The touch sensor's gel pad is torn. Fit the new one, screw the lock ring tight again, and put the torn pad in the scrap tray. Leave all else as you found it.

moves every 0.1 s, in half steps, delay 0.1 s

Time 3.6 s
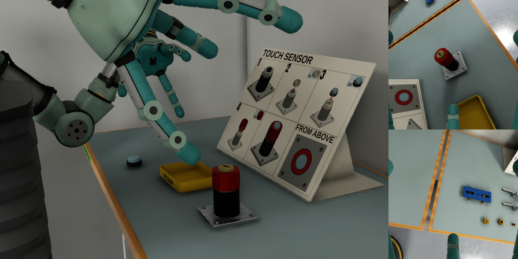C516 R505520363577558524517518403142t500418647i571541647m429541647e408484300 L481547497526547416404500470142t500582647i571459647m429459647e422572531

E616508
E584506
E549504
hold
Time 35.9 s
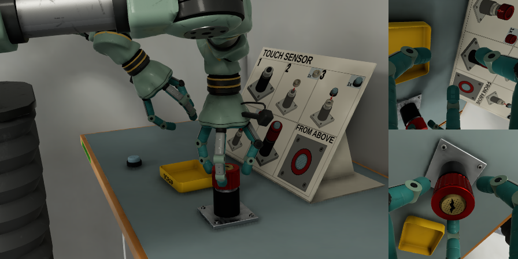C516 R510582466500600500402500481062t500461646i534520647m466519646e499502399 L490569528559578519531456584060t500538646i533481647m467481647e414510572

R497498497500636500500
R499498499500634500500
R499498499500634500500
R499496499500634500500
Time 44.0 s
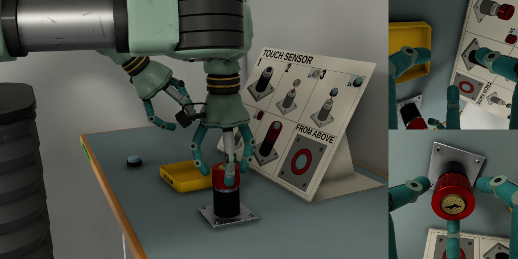C516 R510582466500600500491500600062t500461647i534520647m466520647e500509397 L490569528559578519531456584060t500538646i533481647m467481647e414511572

R499498496500490500500t500505500i496498500m504497500
R499498496500480500500t500508500i494496500m507496500
R500496497500474500500t500507498i492495498m509495497
R499496499500474500500t500503500i498499500m503498500
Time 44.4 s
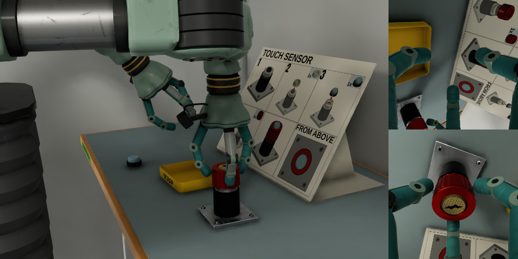C516 R510582466500600500484500599052t500466647i530517647m470517647e500509397 L490569528559578519531456584060t500538646i533481647m467481647e414511572

R499496499500468500500t500502500i499500500m501499500
R497496497500458500500t500510497i488493496m512493496
R497496497500428500500t500519493i477486490m524487489
R497496497500400500500t500523490i471482485m530484484
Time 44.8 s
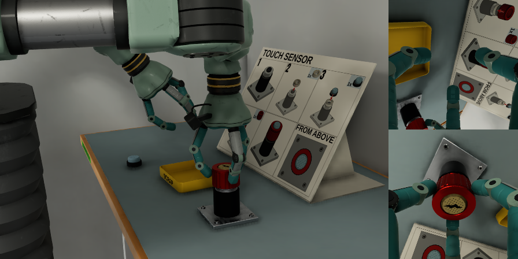C516 R510582466500600500462500593047t500469646i527517646m472515646e500508398 L490569528559578519531456584060t500538646i533481647m467481647e414511572

R497496497501380499500
R497496497501374499500
R497496497501372499500
R497496497500372500500m530486484
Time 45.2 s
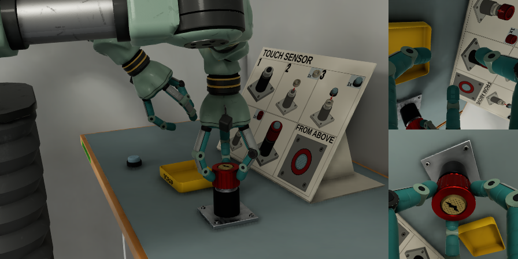C516 R510582466500600500410500544045t500470646i526516646m472514646e500505398 L490569528559578519531456584060t500538646i533481647m467481647e414511572

R497496497500372500500
R497494497500374500500
R497494497501374499500
R497494497501374499500
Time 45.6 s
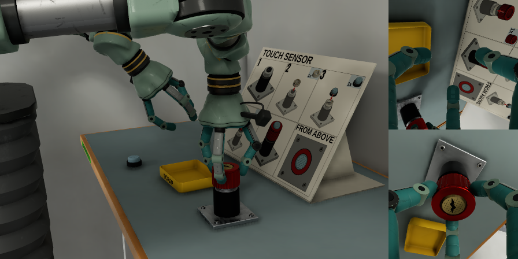C516 R510582466500600500405500468045t500470646i526516646m472514646e499502399 L490569528559578519531456584060t500538646i533481647m467481647e414511572

R497494497501372499500
R497494497500372500500
R497492497500372500500m531487485
R497492497500374500500
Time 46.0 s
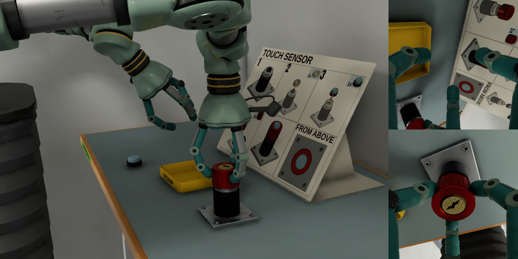C516 R510582466500600500456500410045t500470646i526516646m473514646e499499400 L490569528559578519531456584060t500538646i533481647m467481647e414511572

R499492496501374499500
R499492496501374499500
R499492496501372499500
R499490496500372500500
